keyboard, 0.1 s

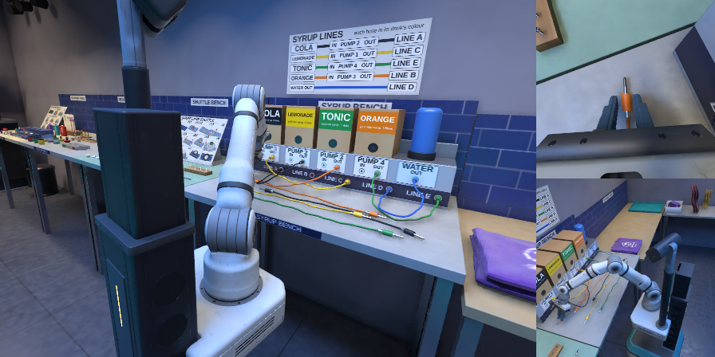R -105 316 1282, -33 86 38, 76 0 65, 23. Base. Camera 348, 1 27 96, 100 -4 0

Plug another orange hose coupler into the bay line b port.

> f5
